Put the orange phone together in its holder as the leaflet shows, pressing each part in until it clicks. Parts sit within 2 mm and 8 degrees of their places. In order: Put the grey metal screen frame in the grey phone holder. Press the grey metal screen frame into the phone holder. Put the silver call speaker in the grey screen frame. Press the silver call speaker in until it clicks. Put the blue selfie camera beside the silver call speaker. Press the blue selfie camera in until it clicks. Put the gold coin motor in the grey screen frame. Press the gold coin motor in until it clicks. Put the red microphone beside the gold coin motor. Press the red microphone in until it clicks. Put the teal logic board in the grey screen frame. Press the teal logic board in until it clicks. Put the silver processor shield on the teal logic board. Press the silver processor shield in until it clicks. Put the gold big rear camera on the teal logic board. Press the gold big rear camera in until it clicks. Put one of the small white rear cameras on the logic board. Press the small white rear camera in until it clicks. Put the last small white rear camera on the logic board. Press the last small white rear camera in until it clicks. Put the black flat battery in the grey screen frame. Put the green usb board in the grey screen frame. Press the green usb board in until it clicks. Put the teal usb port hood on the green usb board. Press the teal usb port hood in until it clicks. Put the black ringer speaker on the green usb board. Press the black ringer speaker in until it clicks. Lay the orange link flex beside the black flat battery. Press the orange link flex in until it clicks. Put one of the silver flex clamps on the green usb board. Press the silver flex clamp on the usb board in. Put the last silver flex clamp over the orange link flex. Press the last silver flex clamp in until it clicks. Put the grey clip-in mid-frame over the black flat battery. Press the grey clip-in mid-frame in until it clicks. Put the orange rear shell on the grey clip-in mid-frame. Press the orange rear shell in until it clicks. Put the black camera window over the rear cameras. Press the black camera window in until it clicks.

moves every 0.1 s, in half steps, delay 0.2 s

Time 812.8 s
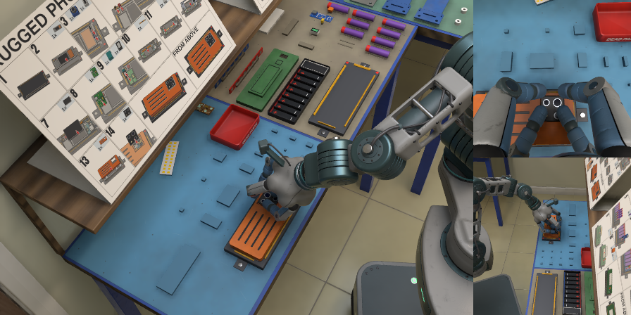C554 R498752406451582530586541530028t500475658i525500657m500523657r477500657e588666408

R500508500m500506502r494500502
R500504500
R500500500499502498500m500507503r493500503
R500498500499510498500m500507503e497510488
R500498500502514499500m500507503r493500503
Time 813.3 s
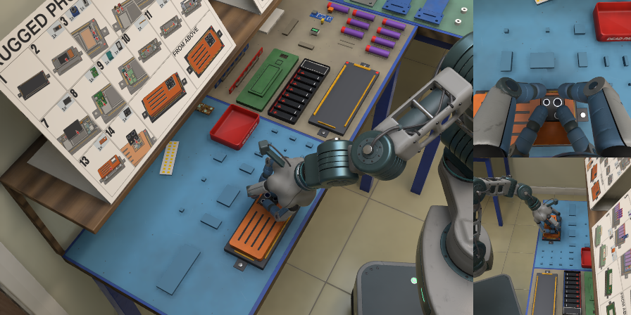C554 R498753406451582530586541530028t500475658i525500657m500522656r478500656e588666408

R500498500502516499500m500506502e497518477
R500496500500506500500t500489500i511500500m500517501r483500501
R502492499500486500500t500479500i521500500m500529499r471500499
R500484500500480500500m500529498r470500498
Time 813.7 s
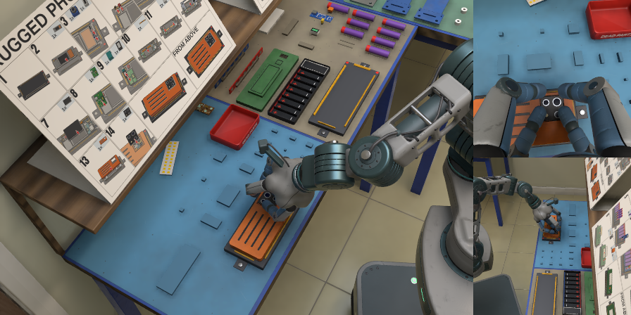C554 R498752406454582534589540523032t500475658i525500657m500526658r474500658e587669405

R499476503m500515498r490500498
R498476501498496501500i504500500m500498499r502500499
Rm500492500r508500500
R500496500500500500500m500493500
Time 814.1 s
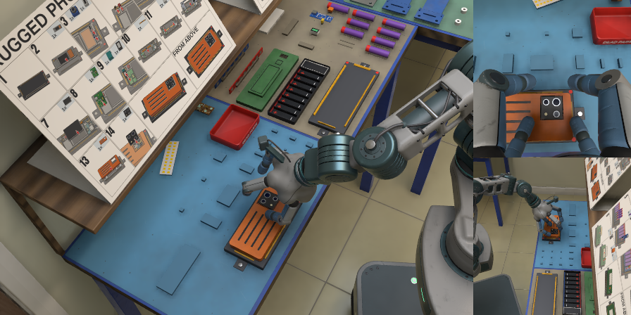C554 R498748406451582530586540530080t500455658i544500658m500554657r446500657e590668406

Rm500496500
hold
Rt500513500i488500500m500489500r511500500
Rm500488500r512500500
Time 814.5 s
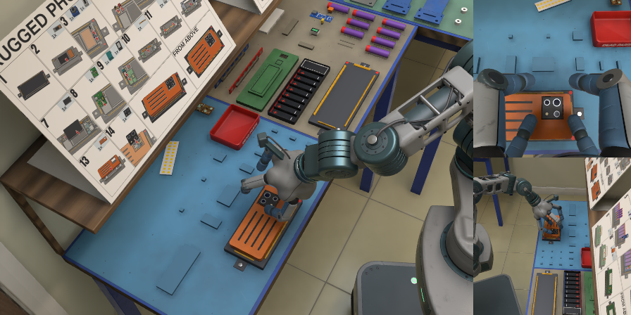C554 R498747406451582529586540531073t500454658i545500658m500547657r454500657e591667407

Rt500513500i487500500m500488500r512500500
Rt500509500i487500500m500488500r512500500
Ri494500500m500489500r511500500
Rt500505500i494500500m500495500r505500500
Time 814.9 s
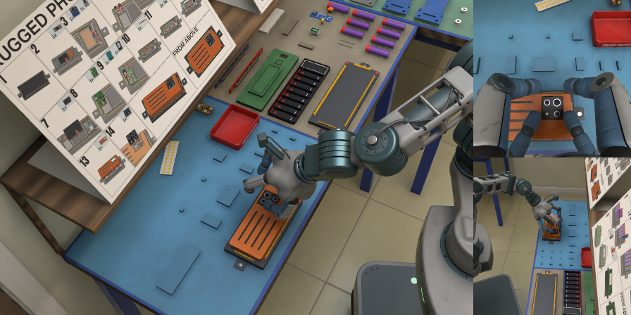C554 R498747406451582529586540531049t500467658i534500658m500536657r465500657e591667407

R500506500500502500500t500502500i499500500
R498518501500504500500t500505498i493500498m500496498r504500498
R498522501500504500500t500501500i498500500m500498500r502500500
R500518500
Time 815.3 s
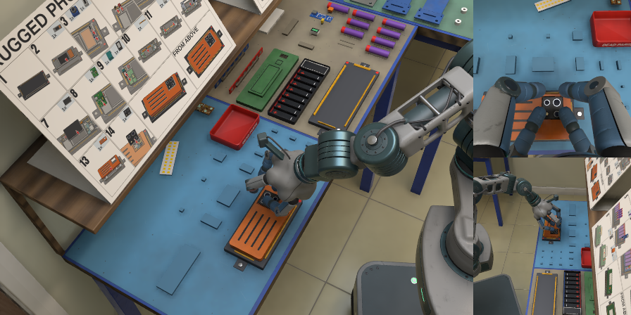C554 R498747406451582530586540530034t500474658i526500658m500527657r473500657e591668407

R500512500
R500510500
hold
R500504500
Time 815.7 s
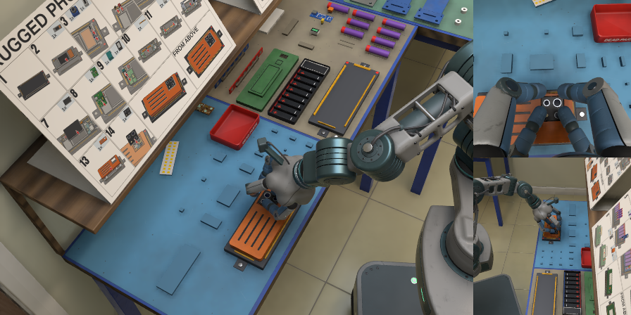C554 R498751406452582531587540529031t500475658i524500658m500525657r475500657e589668406

hold
R501502502500496500500
R501502502500494500500m500499500
R501502502500494500500
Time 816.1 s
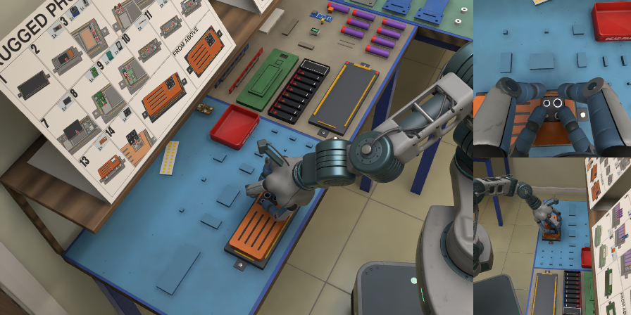C554 R498752406452582531587540529031t500475658i524500658m500525657r475500657e589669406

R497502499500498500500
R499502498500504500500
hold
R502502499500498500500m500501501
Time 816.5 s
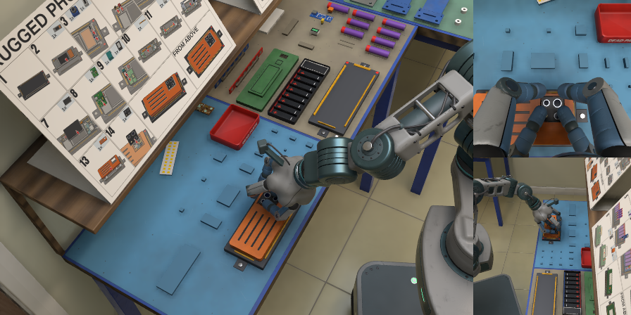C554 R498752406451582529586540532030t500475658i524500658m500524657r476500657e590668406

R501502502
R499504503500502500500
R498504501m500502501r498500501
R500506500m500503501
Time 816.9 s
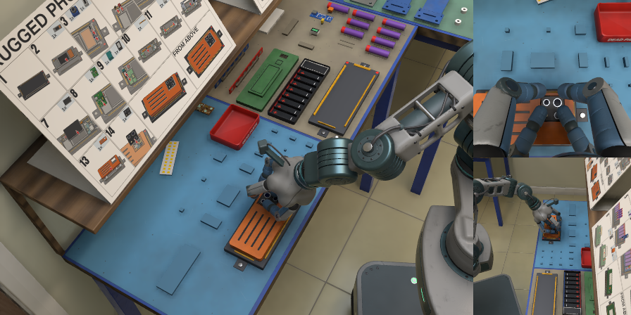C554 R498752406451582529586540531029t500475658i524500658m500523657r477500657e590668406

R500510500
R500512500e501508493
R500514500m500504502r497500502
Rm500505502r496500502
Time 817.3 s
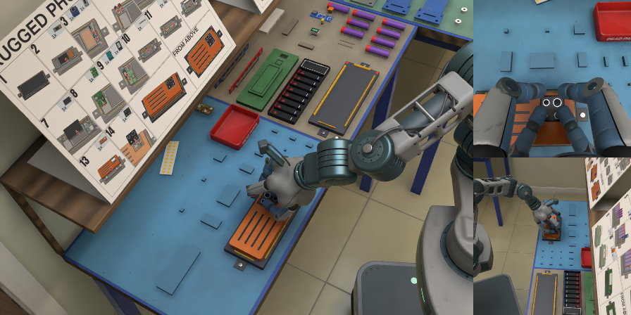C554 R498752406451582530586541530028t500475658i524500658m500523657r477500657e589668406

R500510500
R500504500m500506502r494500502
R499500503502502499500m500507503r494500503
R499498503500510500500
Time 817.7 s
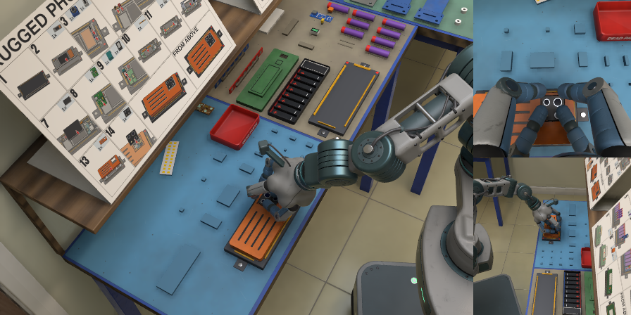C554 R498753406451582530586541530028t500475658i524500658m500522656r478500656e590669405

R500498500500514500500m500507503r494500503
R500498500500516500500m500506502
R499496498500506500500t500489500i511500500m500517501r484500501
R499492498500486500500t500479499i523500499m500531498r469500498
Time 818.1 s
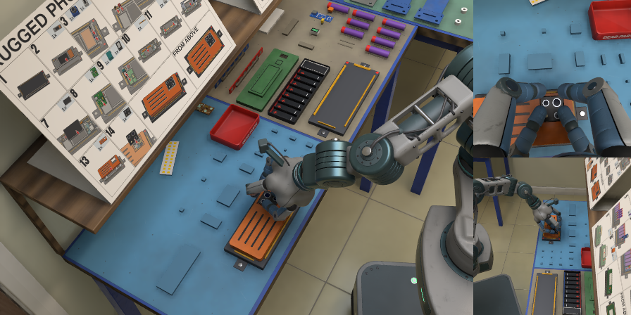C554 R498752406453582532588541525031t500475658i524500658m500525658r475500658e589669404

R503484501502480499500t500480499i521500500m500532497r468500497
R502476504m500523497r488500498
R497476499500496500500m500501499r501500499
Rm500492501r507500500
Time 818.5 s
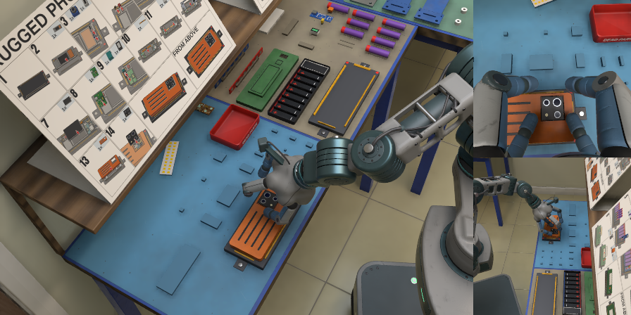C554 R498750406452582531587540529074t500457657i542500658m500550658r450500658e590669406

Rm500491501
hold
hold
R503484492
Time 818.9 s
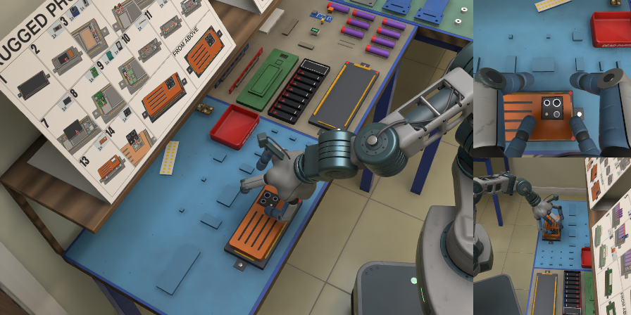C554 R498747406451582530586540531078t500453657i547500658m500550657r451500657e591668406

R506468482t500493500i507500499m500505500r494500500
R512460467t500481500i519500499m500517500r482500500
R516458452t500471500i529500499m500529500r471500500
R519460442t500466500i536500500m500535500r465500500e492492497
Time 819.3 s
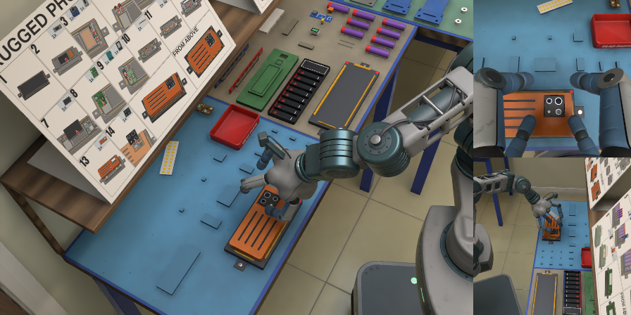C554 R498743404451582530586540531079t500451657i548500658m500549657r451500657e592667406

R519464442500502500500t500476501i526500501m500526501r475500501e482490499
R515476454m500516500r484500500
R512484467t500493499i509500499m500509499r491500499
R506492482t500496499
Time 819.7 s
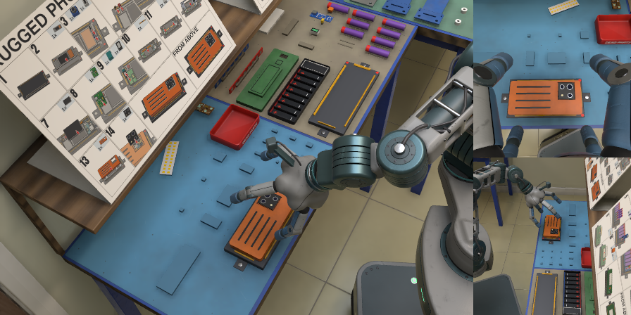C554 R502735393451582529586541531152t500413658i585500658m500584658r415500658e591665406

hold
R500500500i501500500r499500500
hold
hold
